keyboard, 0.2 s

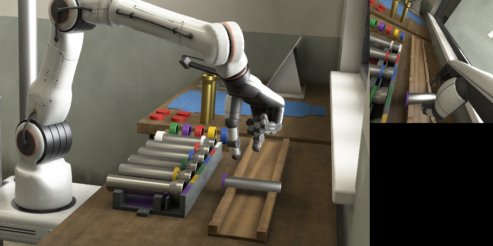R 163 379 1401, 3 100 2, 68 -3 74, 35, tips 22 28 177, 21 106 178, 9 62 105, -14 57 94, -31 55 84. Camera 495, 1 23 97, 100 -5 0

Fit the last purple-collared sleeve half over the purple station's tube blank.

> d4 f5 w3 q7
